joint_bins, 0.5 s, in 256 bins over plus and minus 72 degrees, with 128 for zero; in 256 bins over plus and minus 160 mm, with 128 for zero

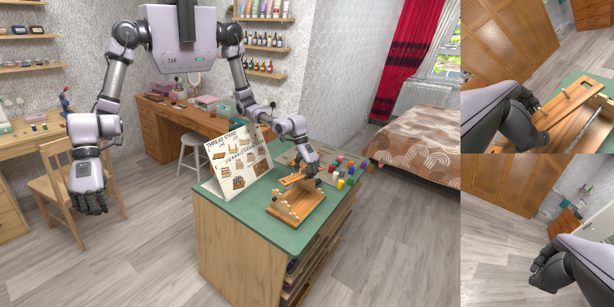R joints 11 25 104 18 -78 14, 529 -409 1057, 0 0 -100, 99 -14 0, 3, tips 15 37 125, 21 56 125, 5 55 125, -12 57 122, -30 57 109. L joints 3 14 92 11 -61 6, 498 362 916, -4 -2 -100, -100 -9 4, 37, tips 15 -21 124, 23 -72 125, 5 -72 125, -13 -72 122, -32 -67 109. Torso joints 783. Base. Camera 1121 -332 1510, -77 41 -49, 46 89 2

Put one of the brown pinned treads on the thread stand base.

128 128 128 128 128 128 11 128 128 128 128 128 128 128 128 128 128 128 128 128 128 128 148 118 79 101 158 151 59 128 128 128 128 128 128 128 128 128 128 128 128 128 128 128 128 128 128 128
